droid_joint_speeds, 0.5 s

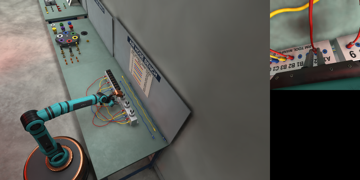R joints -1 -3 115 -19 28 26, 749 -18 59, 65 -14 -74, 21 98 0, 12. Base. Camera 204 -811 1450, 45 45 -77, 78 -62 9

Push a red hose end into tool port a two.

[0.01, 0.03, -0.04, 0.01, 0.00, -0.01, 1.00, 0.000, 0.000, 0.000]
